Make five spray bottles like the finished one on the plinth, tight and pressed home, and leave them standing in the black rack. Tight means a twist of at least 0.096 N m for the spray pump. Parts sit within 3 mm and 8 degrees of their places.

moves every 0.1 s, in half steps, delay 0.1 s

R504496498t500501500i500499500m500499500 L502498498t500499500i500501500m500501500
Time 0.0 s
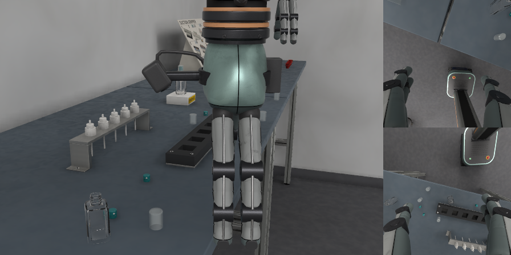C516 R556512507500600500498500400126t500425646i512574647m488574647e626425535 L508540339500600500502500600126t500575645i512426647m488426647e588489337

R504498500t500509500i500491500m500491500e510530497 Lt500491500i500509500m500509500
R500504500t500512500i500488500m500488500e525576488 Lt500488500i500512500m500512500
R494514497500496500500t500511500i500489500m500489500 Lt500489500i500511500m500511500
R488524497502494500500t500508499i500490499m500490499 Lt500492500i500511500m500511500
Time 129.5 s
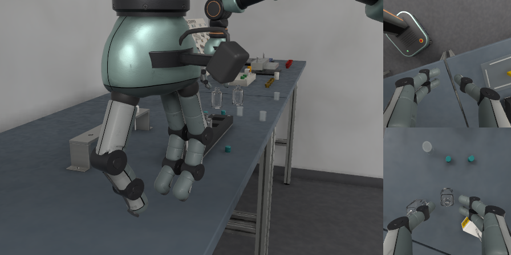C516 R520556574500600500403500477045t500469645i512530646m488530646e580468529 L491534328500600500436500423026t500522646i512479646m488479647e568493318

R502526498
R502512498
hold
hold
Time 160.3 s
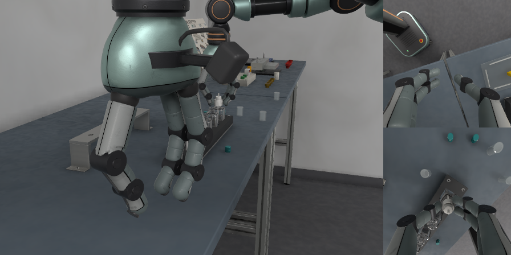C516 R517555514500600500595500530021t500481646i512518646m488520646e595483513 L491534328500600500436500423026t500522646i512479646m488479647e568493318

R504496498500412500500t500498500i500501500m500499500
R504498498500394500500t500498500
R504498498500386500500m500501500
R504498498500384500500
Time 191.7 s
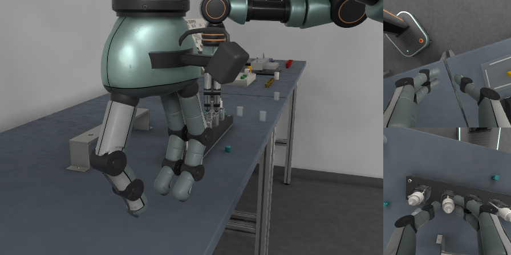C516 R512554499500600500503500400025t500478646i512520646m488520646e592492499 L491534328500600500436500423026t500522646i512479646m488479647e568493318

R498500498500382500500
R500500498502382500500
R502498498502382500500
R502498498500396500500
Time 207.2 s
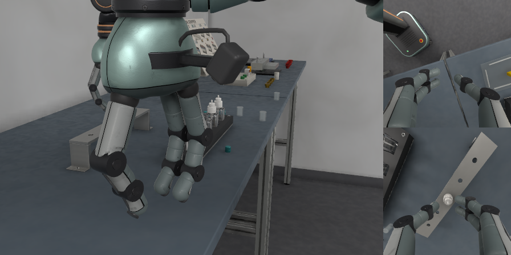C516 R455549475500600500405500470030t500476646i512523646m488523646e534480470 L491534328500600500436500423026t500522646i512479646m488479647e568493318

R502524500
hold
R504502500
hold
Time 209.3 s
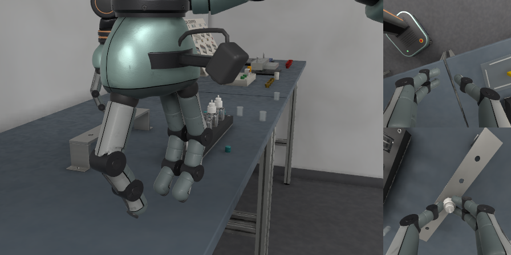C516 R455550475500600500405500470013t500486645i512516646m488517646e534480470 L490534328500600500436500423026t500522646i512479646m488479647e568493318

R518434504500480500500
R541448508500446500500
R565466510500412498500
R579480511500394498500
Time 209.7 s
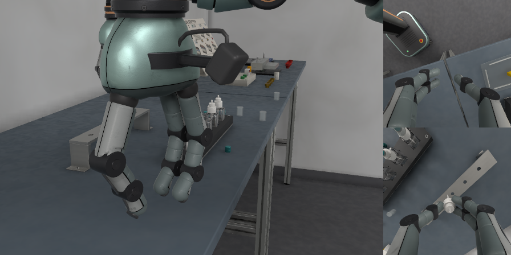C516 R460538476499600500417499445013t500486645i512516646m488516646e539484471 L490535328500600500436500423026t500522646i512479646m488479647e568493318

R581486513500390498500
R581490513502392498500
R581492513500390498500
R579496513500390498500
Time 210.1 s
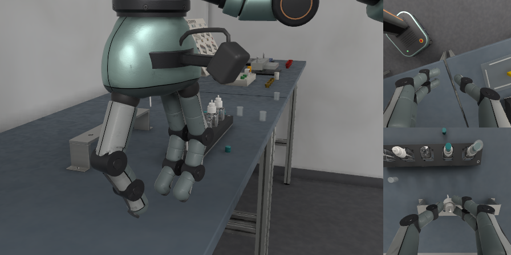C516 R477535479499600500482500402013t500486645i512516646m488516646e554492473 L491534328500600500436500423026t500522646i512479646m488479647e568493318

R577498513500392498500
R579500513500392498500
R579500513500394498500
R573504513500400500500
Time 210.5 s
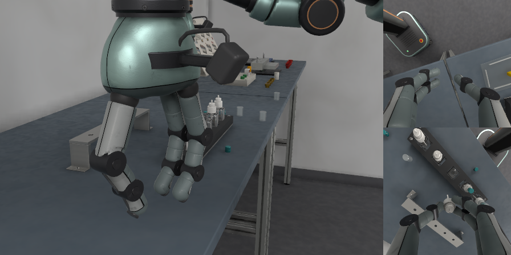C516 R494535482500600500558501419013t500486645i512516646m488516646e569497479 L491534328500600500436500423026t500522646i512479646m488479647e568493318

R565508510500410500500
R550514506500432498500
R528514503500460498500
R512508501500482498500
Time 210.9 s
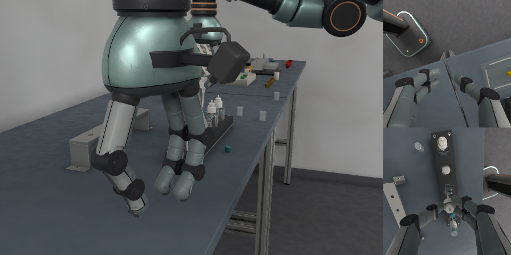C516 R506537483500600500593500463013t500486645i512516646m488516646e583497484 L491534328500600500436500423026t500522646i512479646m488479647e568493318

hold
R502500502500500500500
hold
hold
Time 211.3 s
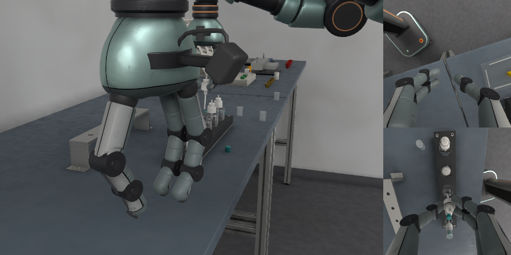C516 R507538484500600500595500468013t500486645i512516646m488516646e584497485 L490534328500600500436500423026t500522646i512479646m488479647e568493318

hold
R502502498
R502506498
R502508500
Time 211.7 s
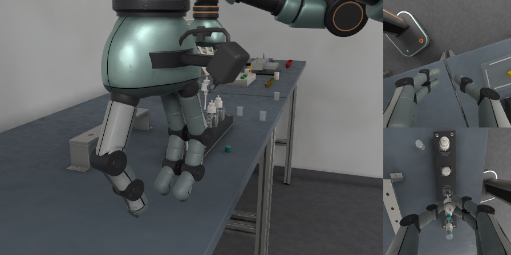C516 R507539484500600500595500468013t500486645i512516646m488516646e585497485 L491534328500600500436500423026t500522646i512479646m488479647e568493318

R502510502
R502510500
R502510500
R502510500
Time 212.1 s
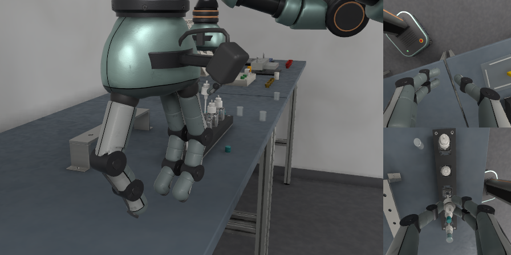C516 R507541484500600500595500468013t500486645i512516646m488516646e585497484 L491534328500600500436500423026t500522646i512479646m488479647e568493318

R502510500
R502510500
R500510500
R500510500
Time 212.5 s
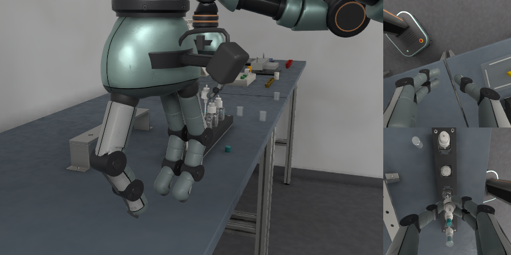C516 R507543484500600500595500468013t500486645i512516646m488516646e586497484 L491534328500600500436500423026t500522646i512479646m488479647e568493318

R502510500
R502510500
R502510500
R502510500
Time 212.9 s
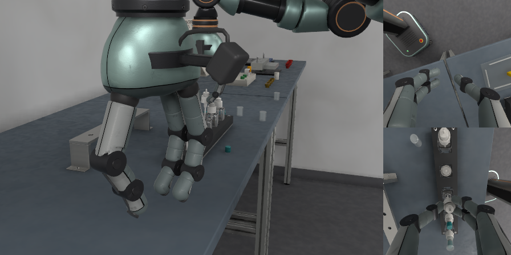C516 R506546484500600500595500468013t500486645i512516646m488516646e586497483 L491534328500600500436500423026t500522646i512479646m488479647e568493318

R502510500
R502510500
R502510500t500511496i500488495m500490496
R502510502
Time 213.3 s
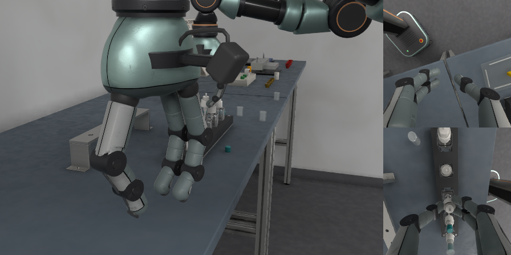C516 R506548484500600500595500468013t500486645i512516646m488516646e586498482 L491534328500600500436500423026t500522646i512479646m488479647e568493318

R502510502
R502510500
R502510500
R502510500
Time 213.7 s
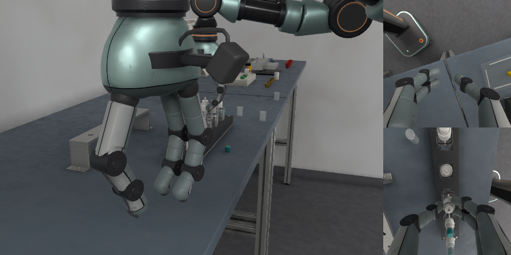C516 R506551484500600500595500468013t500486646i512515646m488516646e586498482 L491534328500600500436500423026t500522646i512479646m488479647e568493318

R502510500
R502510500
R502508500
Ri500490497m500491497
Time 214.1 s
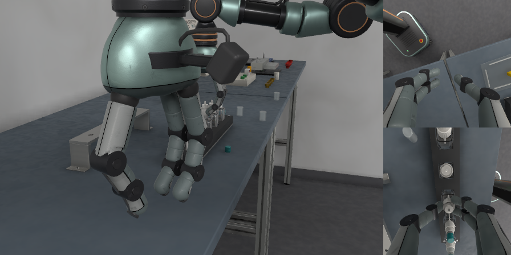C516 R506553484500600500595500468013t500486646i512515646m488516646e586498481 L491534328500600500436500423026t500522646i512479646m488479647e568493318

R502500500
hold
hold
R502500500500534502500t500514494i500488495m500490496
R502500502500570502500t500517492i500486494m500488495
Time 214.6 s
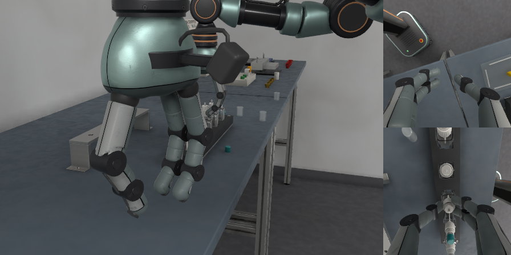C516 R506554484500600500595500468013t500486646i512516646m488516646e586498481 L491534328500600500436500423026t500522646i512479646m488479647e568493318

R504498502498596500500t500518492m500487495
R504500502498610500500
R504500502500614500500
R506498501500618500500
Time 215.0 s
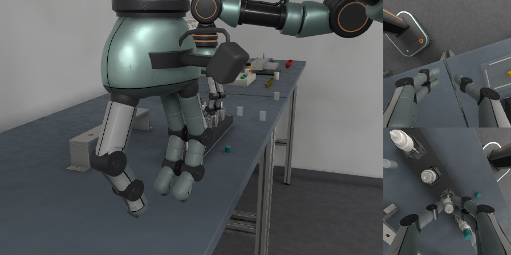C516 R506554484500600500557500418013t500486645i512515646m488515645e586498482 L491534328500600500436500423026t500522646i512479646m488479647e568493318

R506498501500620500500
R504500500500618500500
R504500500500616502500
R504498498500618502500
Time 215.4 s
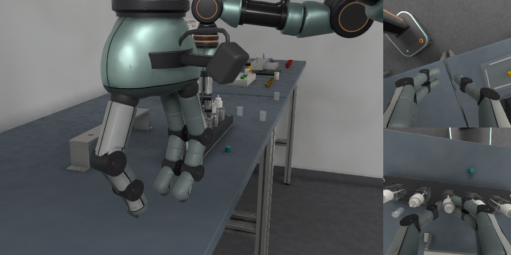C516 R507554484500600500475500403013t500486645i512515646m488515645e587498482 L491534328500600500436500423026t500522646i512479646m488479647e568493318

R504498498500618500500
R504500498500616500500
R502500496500618502500
R502498496500618502500
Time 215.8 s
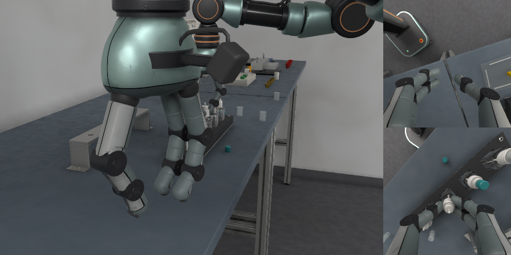C516 R508554484500600500410500455013t500486645i512515646m488515645e587498482 L491534328500600500436500423026t500522646i512479646m488479647e568493318

R502498496498616500500
R502500498498620500500
R500500498500620500500
R500498498500618502500
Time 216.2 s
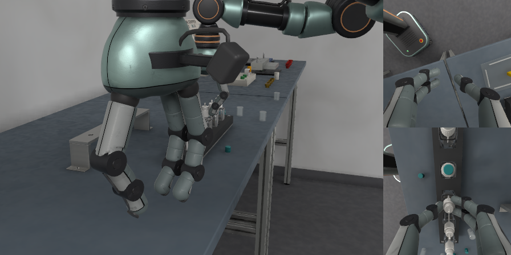C516 R508554483500600500413500550012t500486645i512515646m488515645e587498481 L491534328500600500436500423026t500522646i512479646m488479647e568493318

R500498498500616502500
R500500498500618500500
R500500498500616500500
R500498500500618500500
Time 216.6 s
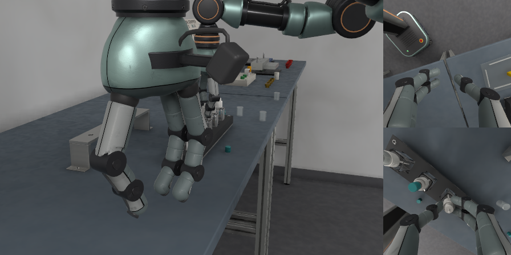C516 R507554483500600500470500595012t500486645i512515646m488515645e587498481 L491534328500600500436500423026t500522646i512479646m488479647e568493318

R500498500500618500500
R498500502500616502500
R500500502500620502500
R502498502500618500500
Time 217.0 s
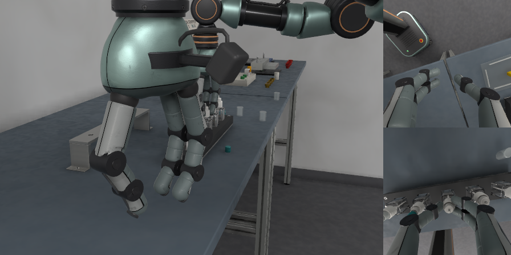C516 R506555483500600500552500585012t500486645i512515646m488515646e587498480 L490534328500600500436500423026t500522646i512479646m488479647e568493318

R502498502500604500500
R500500502500584500500
R502500502500550500500
R502498500500518500500
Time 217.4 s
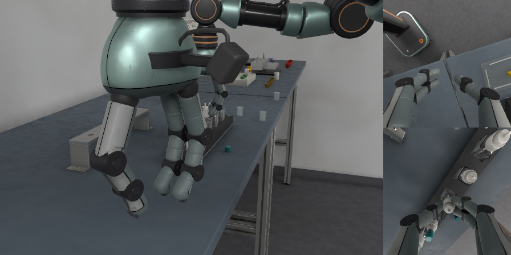C516 R506555483500600500597500526012t500486645i512515646m488515646e586498481 L491534328500600500436500423026t500522646i512479646m488479647e568493318

hold
hold
hold
R502498500500498500500t500509496i500493497m500494498
R502498500500496500500t500499500i500499500m500499500
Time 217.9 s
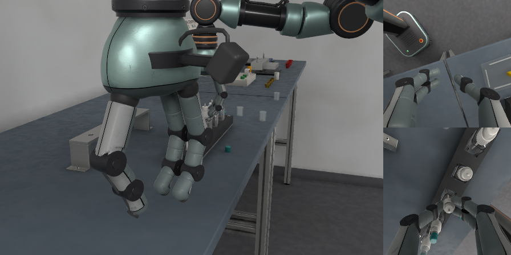C516 R506555483500600500598500518013t500486645i512515646m488515646e586498481 L491534328500600500436500423026t500522646i512479646m488479647e568493318

R502498500500496500500t500498500i500501500m500501500
R502498500500496500500t500498500i500503500m500503500
R502500500500492500500t500497500i500504500m500504500
R502500500500486500500
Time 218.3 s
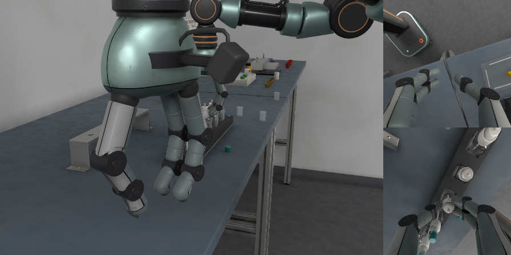C516 R506554483500600500598500521017t500483646i512517646m488517646e586498481 L491534328500600500436500423026t500522646i512479646m488479647e568493318

R502498500500460500500
R504494498500432500500t500497500m500499500
R504496498500408500500m500500501
R504498498500390500500
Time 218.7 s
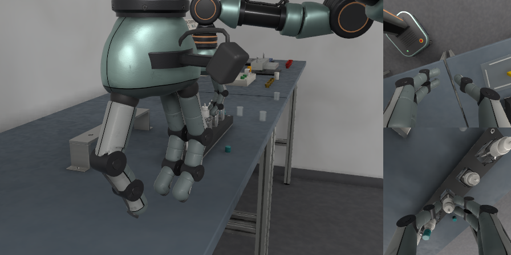C516 R506554483500600500583500555023t500480646i512520646m488520646e586498481 L491534328500600500436500423026t500522646i512479646m488479647e568493318

R504498500500384500500
R504498500500380500500
R504498500500382500500
R504498500500380500500
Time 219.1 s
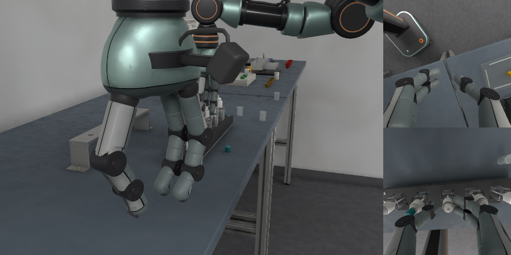C516 R507554483500600500524500597025t500479646i512520646m488520647e587498481 L491534328500600500436500423026t500522646i512479646m488479647e568493318

R504498500500380500500
R504498500500382500500
R504498502500382500500
R502498502500384500500
